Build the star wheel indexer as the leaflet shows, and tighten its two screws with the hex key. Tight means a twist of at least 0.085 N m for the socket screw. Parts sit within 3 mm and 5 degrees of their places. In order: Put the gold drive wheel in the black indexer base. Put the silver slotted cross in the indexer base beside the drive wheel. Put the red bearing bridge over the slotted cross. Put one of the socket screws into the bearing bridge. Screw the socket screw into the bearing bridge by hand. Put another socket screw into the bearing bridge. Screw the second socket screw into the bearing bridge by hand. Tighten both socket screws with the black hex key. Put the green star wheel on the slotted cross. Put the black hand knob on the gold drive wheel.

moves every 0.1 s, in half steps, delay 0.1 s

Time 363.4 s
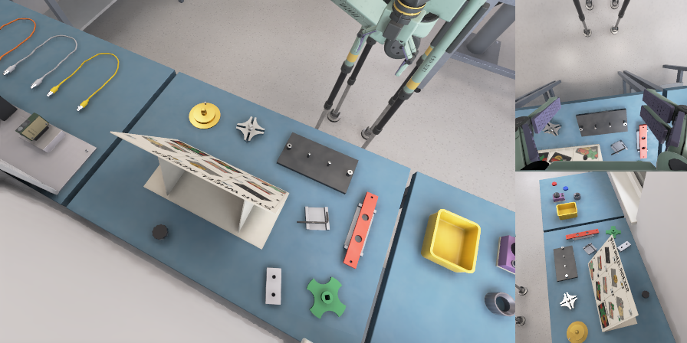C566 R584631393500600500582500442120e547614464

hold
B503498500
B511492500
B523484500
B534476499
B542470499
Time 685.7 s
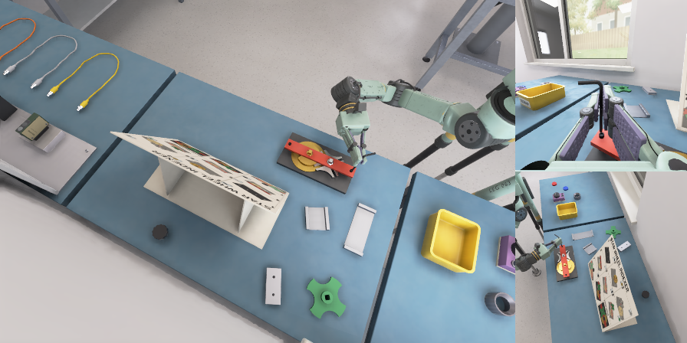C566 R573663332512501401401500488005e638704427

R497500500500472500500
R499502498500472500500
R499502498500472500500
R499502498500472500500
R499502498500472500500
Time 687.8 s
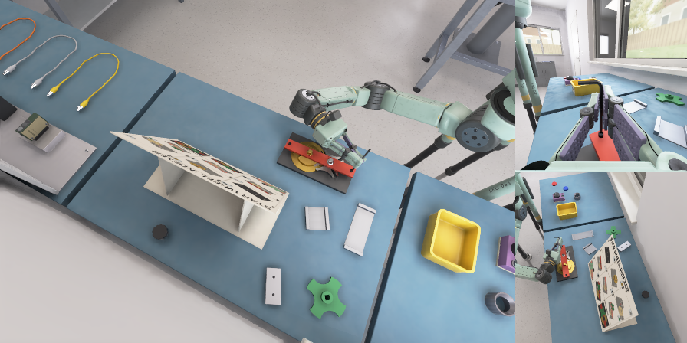C566 R572664332559500419419500441005e613695416

R498502501
R500502500
R500502500
R500502500
R500502500
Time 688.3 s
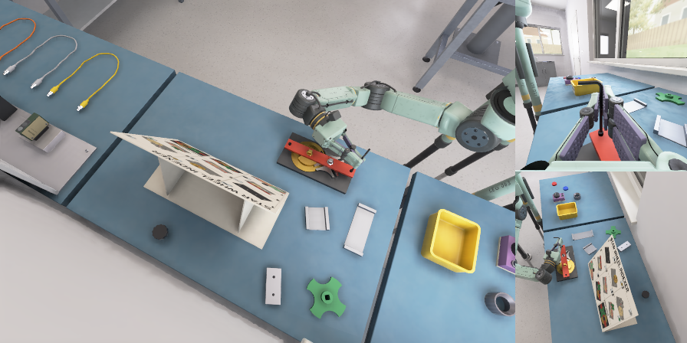C566 R572664332559500419419500441005e613695416

R500502500
R501502502
hold
R500502500
hold
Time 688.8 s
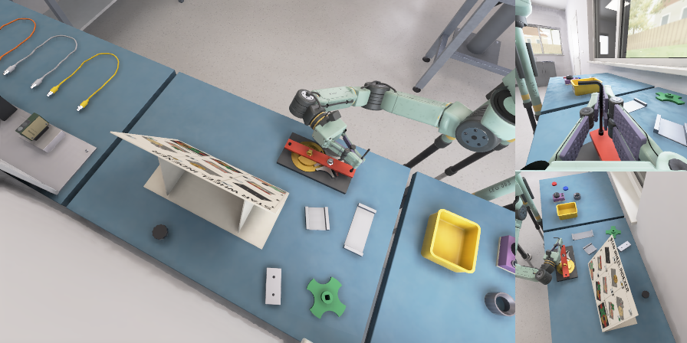C566 R572665332559500419419500441005e613696416

R500502500
hold
R501502502
hold
R501502502
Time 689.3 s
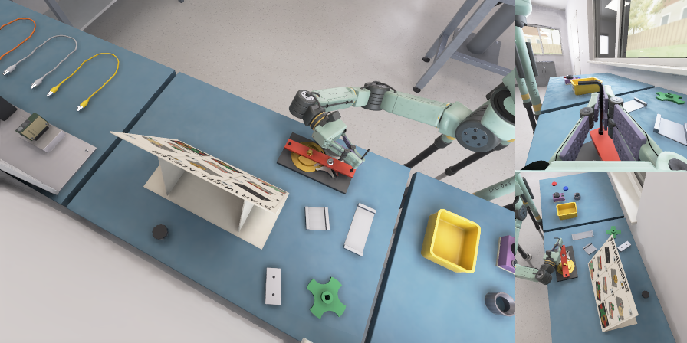C566 R572665332559500419419500441005e613696416

hold
R500502500
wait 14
R500502500502504499500
R500502500502506499500
R502502499500506500500
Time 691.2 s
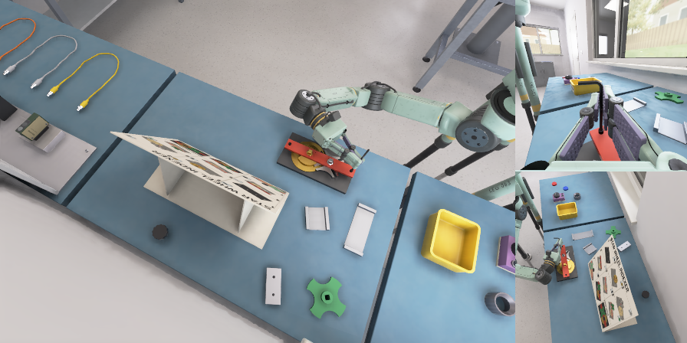C566 R572665332557500418418500443005e615697417

R503502500500506500500
R503502500500508500500
R500502500502506499500
R500502500502506499500
R500502500502506499500
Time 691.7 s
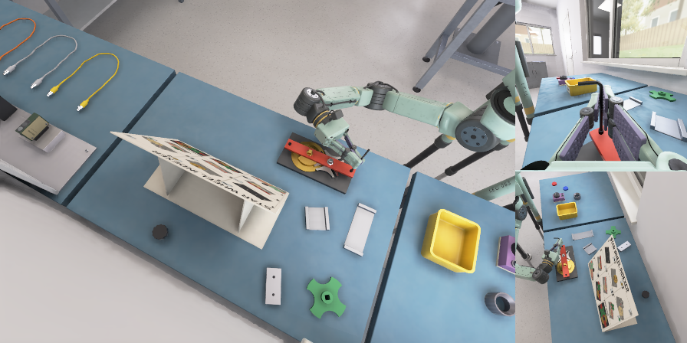C566 R572665332552500414414500448004e618698418

R500502500500506500500
R500502500500506500500
R500502500502508499500
R500502500503508500500
R500502500501506502500
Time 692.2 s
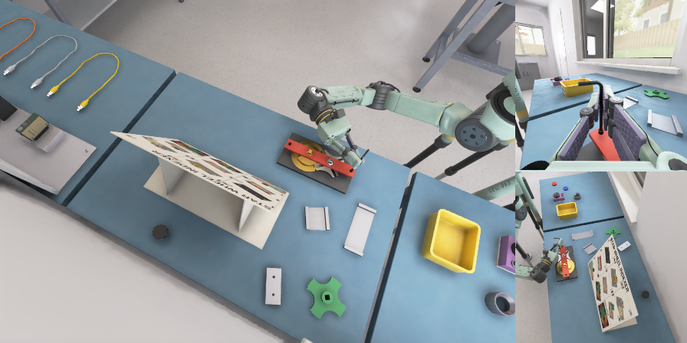C566 R572665332546500411411500454004e621700420

R501504502500506500500
R501502502500508500500
R501502502503508500500
R500502500502506499500
R500502500502506499500
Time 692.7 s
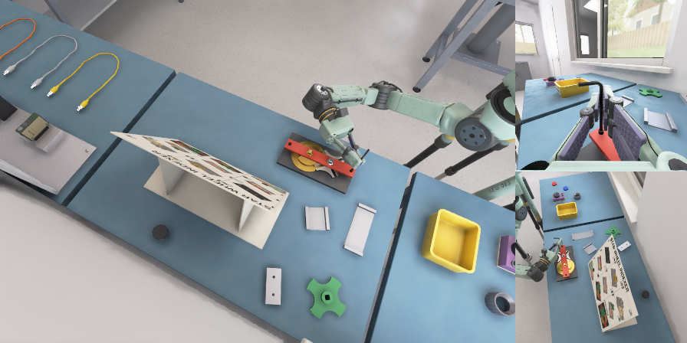C566 R572665332540500408408500460004e624701421

R500502500502506499500
R500502500500506500500e513498510
R501502502500506500500
R501502502503508500500
R501502502503508500500
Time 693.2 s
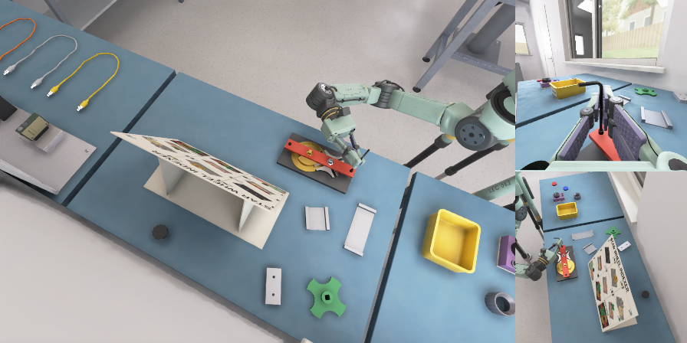C566 R572665332534500406406500466004e628702423

R500502500502506499500
R501502502502506499500
R501502502500506500500
R501502502500506500500
R501502502502506499500
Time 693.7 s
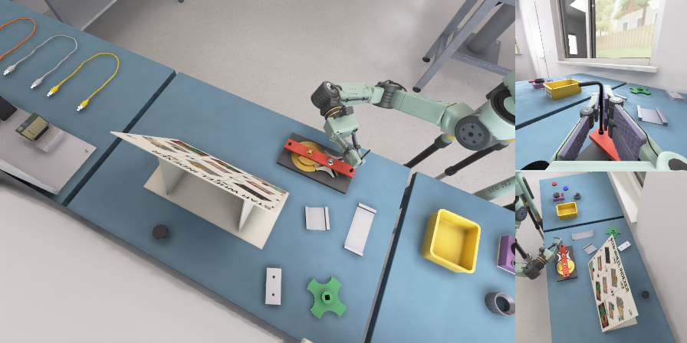C566 R572665332528500404404500472004e631703424

R501502502502508499500
R501502502502508499500
R501502502502506499500
R501502502502506499500
R501504502502506499500
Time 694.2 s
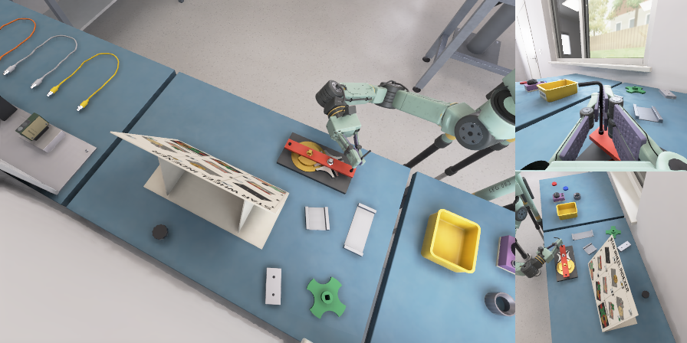C566 R572665332521500402402500479004e634705425

R501502502503506500500
R503502500503506500500
R501502502502506499500
hold
hold
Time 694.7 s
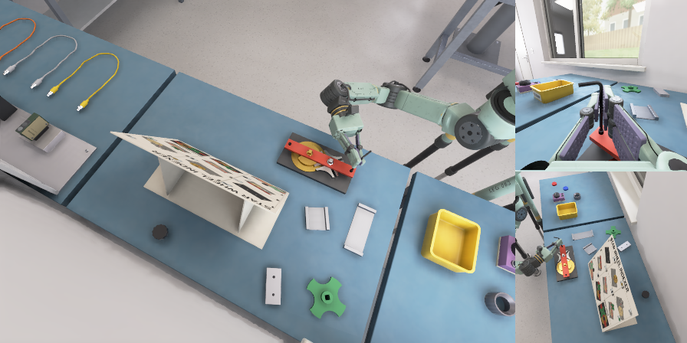C566 R573665332516500401401500484004e637706426

hold
hold
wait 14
R500502500502502499500
R500502500502504499500
hold
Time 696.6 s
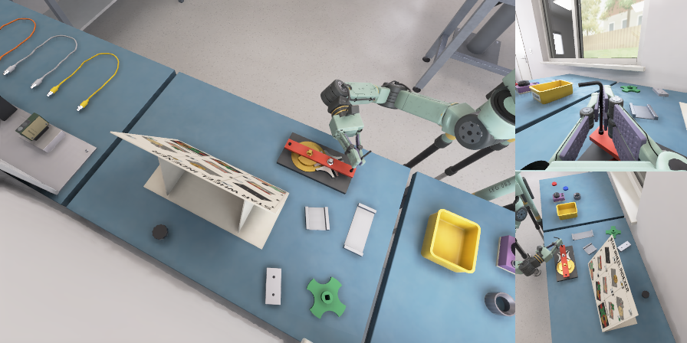C566 R573665332514500401401500486004e638706426

R500502500502502499500
R500502500502504499500
hold
R501502502500504500500
hold
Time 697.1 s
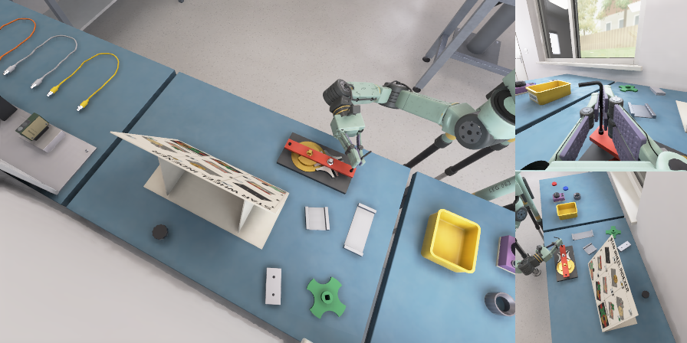C566 R573665332512500401401500488004e639706426

R500502500503504500500
hold
R500502500502504499500
hold
R501502502500504500500
